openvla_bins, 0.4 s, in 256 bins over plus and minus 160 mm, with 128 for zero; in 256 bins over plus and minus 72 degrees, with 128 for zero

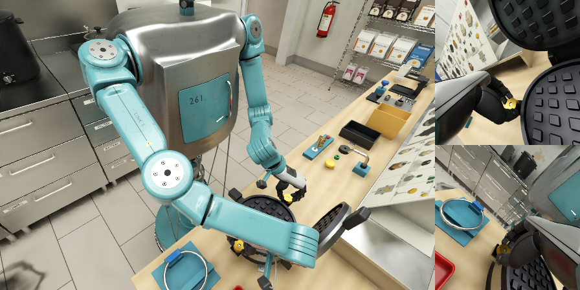R 58 275 599, -9 70 71, -67 -57 48, 22, tips 15 27 124, 21 64 125, 4 65 125. L 234 172 723, 3 74 67, -99 -4 10, 22, tips 15 -27 124, 21 -65 125, 4 -64 125. Base. Camera 1495, 4 -74 -67

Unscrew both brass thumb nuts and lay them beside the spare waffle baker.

129 124 125 127 148 146 69 129 119 130 128 134 129 128 133 129 128 125 125 127 148 146 73 125 142 131 128 119 130 128 123 129 128 128 128
